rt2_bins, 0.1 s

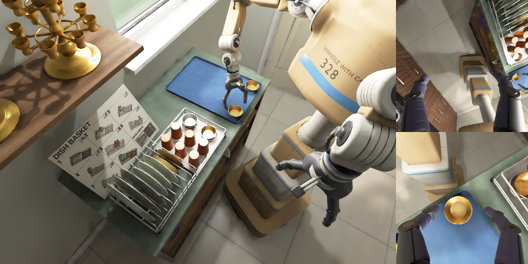R 175 -347 938, 6 43 -90, 99 -14 -1, 90, tips 0 -53 146, 0 53 147. L 440 172 1338, 0 0 -100, 0 -100 0, 126, tips 0 75 146, 0 -74 147. Base. Camera 728 179 1848, -28 -45 -85, -86 52 1

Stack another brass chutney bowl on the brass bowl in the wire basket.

0 126 128 124 128 128 129 73 128 128 128 128 128 128 128 128 128 128 128 128 0 128 128 128 128 128 128 128 128 128
